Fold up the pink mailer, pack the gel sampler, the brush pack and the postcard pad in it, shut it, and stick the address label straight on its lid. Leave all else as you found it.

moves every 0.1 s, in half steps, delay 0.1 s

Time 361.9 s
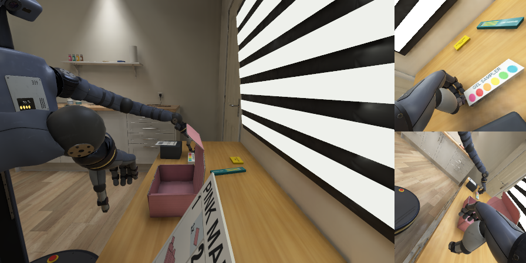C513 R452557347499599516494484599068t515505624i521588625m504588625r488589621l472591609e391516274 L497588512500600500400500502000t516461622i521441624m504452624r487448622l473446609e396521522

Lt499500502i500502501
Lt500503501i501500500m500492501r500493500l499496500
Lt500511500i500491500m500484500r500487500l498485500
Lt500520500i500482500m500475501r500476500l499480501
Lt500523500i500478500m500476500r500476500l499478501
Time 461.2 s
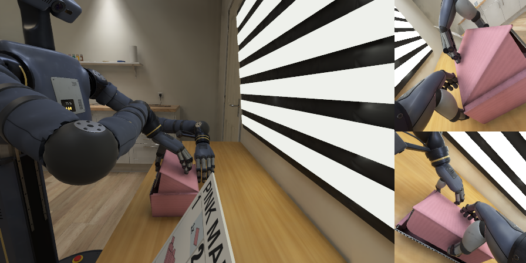C513 R480564398499600500600501506087t515497624i521602625m504596625r487593622l473593608e458521316 L504580416501597474495526596062t515491624i521414626m504414625r487414622l473412609e440542495

R500508500500502500500
R500512500500502498500
R500514500 Li501501499
R500514500500500500500
R500514500500500500500t501507501i500499501
R500514500500500500500t501508501
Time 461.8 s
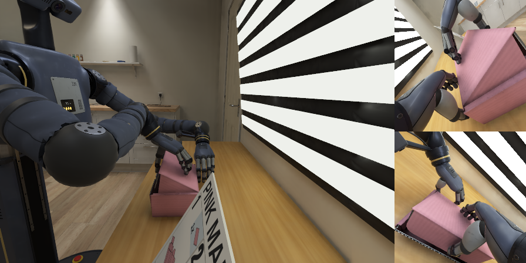C513 R480565398502600500600498506087t514496624i521602625m504597625r487593622l473593608e458522316 L504580416501597474495526597061t515491624i521415625m504414625r487414622l473412609e440542495

R500516500500500500500t501509501i500498501
R498516500t501512501i500497501m501496501
R498514498500500502500t501515501i500496501
Rt501517501i500495501m501494501 Li501499500
R500512500t501514501i500496501
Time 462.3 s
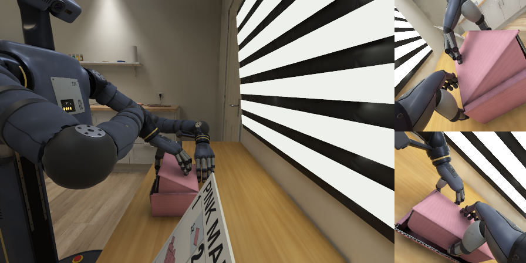C513 R480566398505600500600495506084t514499624i521600626m504597624r487593622l473593608e457523316 L504580416501597474495526597061t515491624i521415625m504414625r487414622l473412609e440542495

Rt501509501i500498501m500495501
Rt501505500i500499500m500496501
Rt501503500i500501500m500497501
Rt501501500
R496512498501500508500i500502499
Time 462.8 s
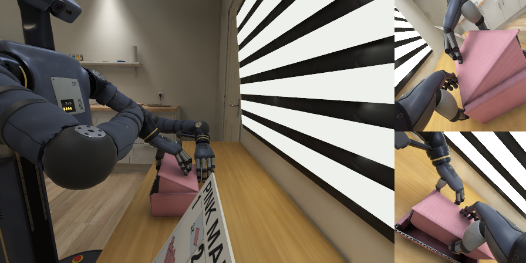C513 R480566398505600500600495506080t514502624i521598626m504597624r487593622l473593608e457523316 L504580416501597474495526596062t515491624i521415625m504414625r487414622l473412609e440542495

R494514498501502510500t501502500i500502499 Li501499501
R492516499501502510500m500497501
R490518499501500510500t500505500m500496501
R488516497499500512500t500507501i500501500
R488516497499500512500 Li500501500
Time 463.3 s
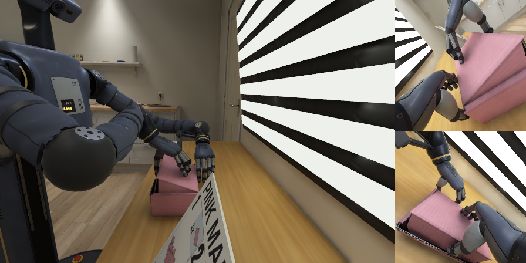C513 R479567398503600501600497505086t515498624i521600626m504599624r487593622l473593608e457524316 L504580416501597474495526596062t515491624i522414626m504414625r487414622l473412609e440542495

R488516499499500512500i500499500e500500498
R488516499t500508501i500497501m500492502
Rt500510500i500495501m500490501 Li499501499
Rt500509500
Rt500509500
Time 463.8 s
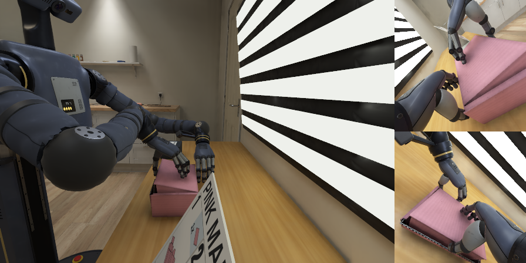C513 R477568398500600500600500505084t515503625i521602626m504603624r487593622l473593608e457524316 L504580416501597474495526596062t515492624i521415626m504414625r487414622l473412609e440542495

Rt500507500i500496501m500490501
R494512498501500510500t500504501i500498501
R494510498499500512500t500502501m500491502
R494508500499500516500t500502500i500498501
R494506500499500516500t500504500i500497501m500490502
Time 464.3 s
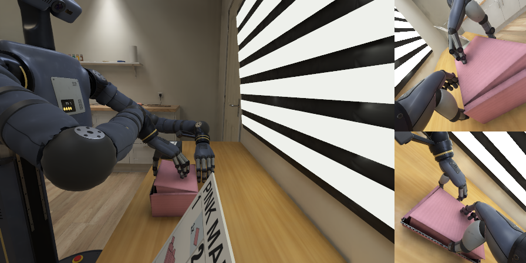C513 R477568398498600500600502506085t515503625i521602625m504604624r487593622l473593608e457524316 L504580416501597474495526596061t515492624i521415625m504414625r487414622l473412609e440542495

R490504501499498518500t501512500i500494502m500488502
R484504501497498518500t501520499i500489502m501485501
R482502503499500518500t500491500i500501500m500495501r500504500l499505498
R476498504499500516500i500500498
R502500500500500498500t499482499i501502497
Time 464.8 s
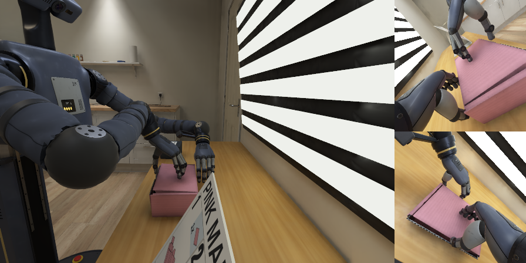C513 R473567399485599499599515506079t515504626i521598626m504597625r487596622l472596606e458523317 L505580416501597474495526597061t515492624i521415625m504414625r487414622l473412609e440542495

Ri501498498
Ri500500499
Ri500500501
R498500500
R496500500
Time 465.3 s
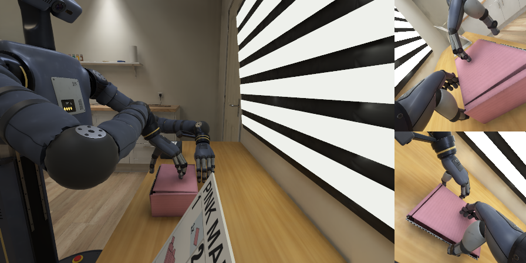C513 R475567398488599499599512506084t515497624i521597625m504596625r487597622l472598606e458523316 L505580416501597474495526596061t515492624i521415625m504414625r487414622l473412609e440542495

R480502501498500506500
R458502503499500514500
R444504504499500514500
R446504504499500510500m501497500
R464504501499500508500
